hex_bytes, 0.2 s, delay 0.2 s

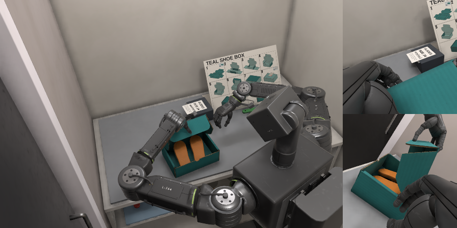R 152 1079 1096, -15 97 -19, -90 -22 -37, 20, tips 13 23 104, 18 56 105, 3 56 105, -11 56 102, -23 57 91. L -21 987 1007, 40 90 16, 40 -2 -92, 52, tips 13 -6 104, 18 -71 105, 4 -71 105, -11 -72 102, -22 -72 93. Base. Camera 1203, -6 67 74, 100 9 0

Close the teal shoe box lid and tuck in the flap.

800800800800800800C138008008008008008008008008008008008008008008007E387B8388D07B685F6518008008008008008008008008008008008007FE7F1800800800800
